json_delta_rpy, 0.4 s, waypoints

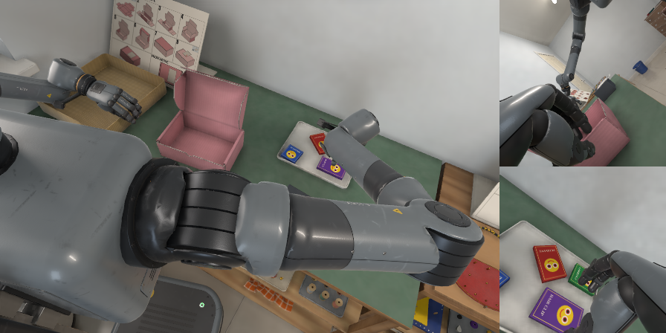R 542 -486 91, -8 4 -100, 92 -38 -9, 64, tips 17 6 123, 27 87 124, 6 87 125, -16 87 121. L 503 170 111, 3 -60 -80, 28 77 -57, 10, tips 17 -34 124, 25 -60 124, 6 -60 124, -14 -60 121. Base. Camera -66 -271 773, 58 6 -81, 19 -98 7

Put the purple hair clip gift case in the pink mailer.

{"right": {"position": {"x": 7.4, "y": 4.5, "z": -53.8}, "rotation": {"roll": -2.2, "pitch": -4.4, "yaw": 4.5}, "grip": 0.66, "thumb": {"thumb_x": -0.1, "thumb_y": 0.1, "thumb_z": 0.0}, "index": {"index_x": 0.1, "index_y": 0.0, "index_z": 0.0}, "middle": {"middle_x": 0.0, "middle_y": -0.5, "middle_z": 0.0}, "ring": {"ring_x": -0.1, "ring_y": -0.4, "ring_z": 0.0}}, "left": {"position": {"x": 0.1, "y": 0.4, "z": -0.2}, "grip": 0.11, "thumb": {"thumb_x": 0.3, "thumb_y": 0.1, "thumb_z": 0.1}, "index": {"index_x": -0.2, "index_y": -0.2, "index_z": 0.0}, "middle": {"middle_x": 0.0, "middle_y": 0.7, "middle_z": -0.7}, "ring": {"ring_x": -0.2, "ring_y": 0.4, "ring_z": 0.0}}, "base": {"forward": 0.1, "left": 0.0, "turn_left": 0.0}}
